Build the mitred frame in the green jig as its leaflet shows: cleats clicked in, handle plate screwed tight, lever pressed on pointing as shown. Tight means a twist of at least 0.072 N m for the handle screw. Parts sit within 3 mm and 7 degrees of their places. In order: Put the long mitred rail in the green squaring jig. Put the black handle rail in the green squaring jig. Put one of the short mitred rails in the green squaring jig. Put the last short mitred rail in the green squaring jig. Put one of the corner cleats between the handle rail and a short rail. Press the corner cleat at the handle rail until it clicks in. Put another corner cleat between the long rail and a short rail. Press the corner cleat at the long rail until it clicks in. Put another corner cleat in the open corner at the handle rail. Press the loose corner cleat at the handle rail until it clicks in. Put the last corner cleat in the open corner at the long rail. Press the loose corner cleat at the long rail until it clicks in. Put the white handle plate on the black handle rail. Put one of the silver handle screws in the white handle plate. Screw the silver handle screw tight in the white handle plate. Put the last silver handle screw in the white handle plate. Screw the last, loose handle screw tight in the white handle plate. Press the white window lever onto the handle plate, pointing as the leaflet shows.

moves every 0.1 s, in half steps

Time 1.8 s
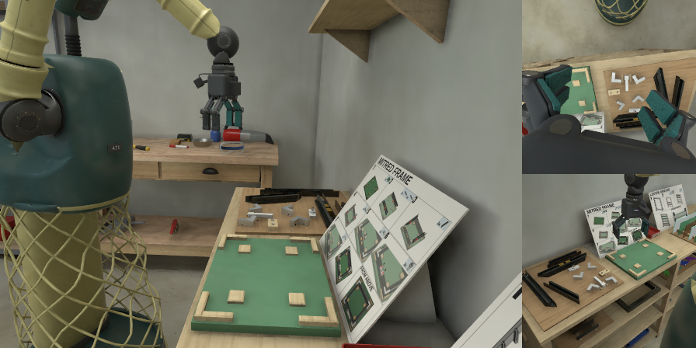C514 R474530495500600500543500590112e377403479

hold
B500500505
B500500519
R501500502 B500500537
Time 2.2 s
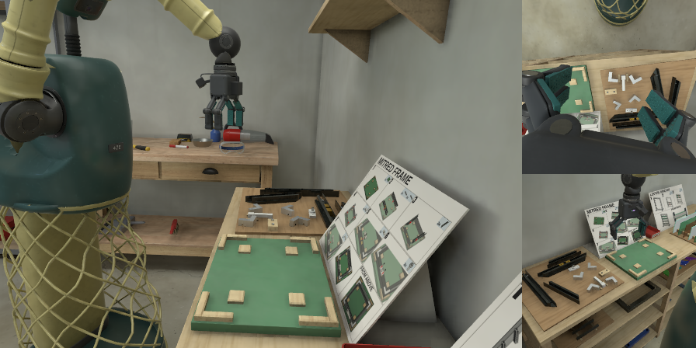C514 R476530500500600500539500592112e379403480

R502500506 B500500551
B500500560
B500500562
R500500500 B500500558
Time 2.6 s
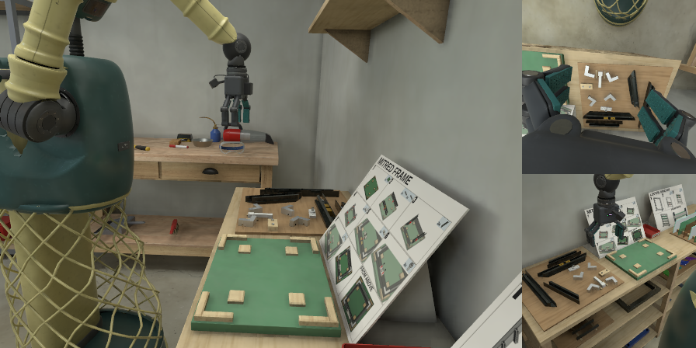C514 R481530523500600500524500597112e390403489

R500500500 B500500548
B500500533
B500500516
R497498494
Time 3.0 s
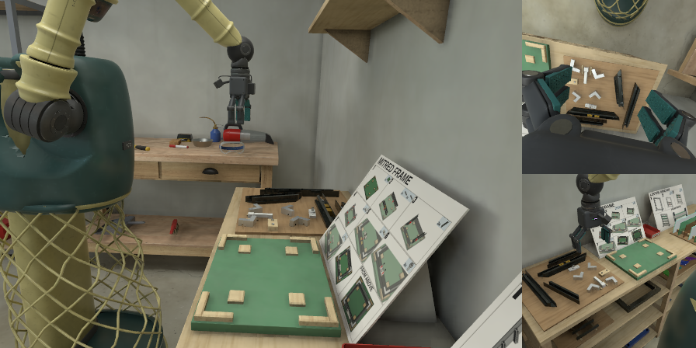C514 R483530538500600500514500599112e395403495

hold
R500500498
hold
hold
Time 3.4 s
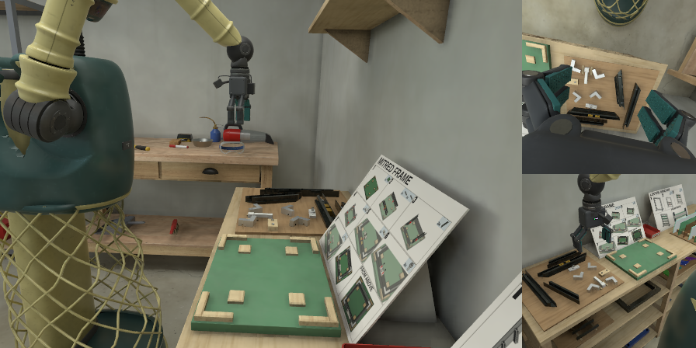C514 R483530538500600500514500599112e395403494

hold
hold
R506508505
R515518515500498500490
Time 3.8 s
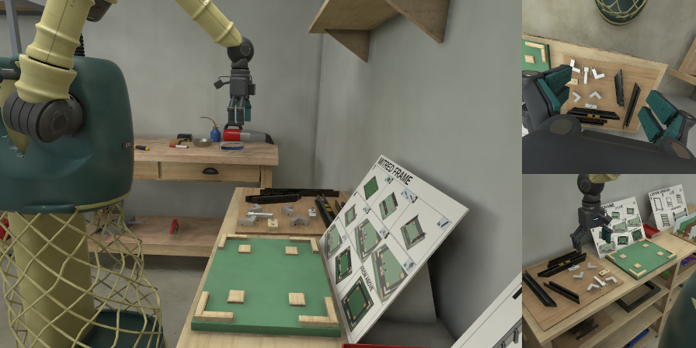C514 R483531538500600500514500599112e396403495

R528534528
R541550539500496500481
R556564547500494500500
R565572553500494500487
